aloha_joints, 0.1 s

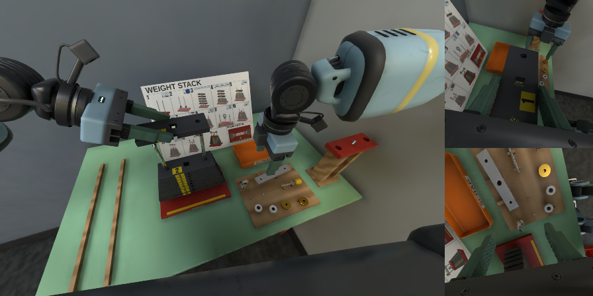R joints 145 39 -112 118 105 -76 -18, 439 -160 183, 0 0 -100, -100 -3 0, 74. L joints 110 56 -65 123 -72 51 -15, 457 83 310, 17 -82 -54, -98 -20 0, 56. Torso joints 377. Base. Head -7 49. Camera 203 -10 517, 65 -8 -75, -12 -99 0
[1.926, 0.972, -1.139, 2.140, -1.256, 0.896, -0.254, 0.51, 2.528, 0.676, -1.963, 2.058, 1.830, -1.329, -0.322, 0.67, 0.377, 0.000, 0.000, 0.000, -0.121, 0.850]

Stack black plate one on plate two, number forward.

[1.889, 0.985, -1.147, 2.158, -1.273, 0.865, -0.270, 0.42, 2.528, 0.677, -1.963, 2.060, 1.830, -1.328, -0.321, 0.67, 0.377, 0.000, 0.000, 0.000, -0.121, 0.850]
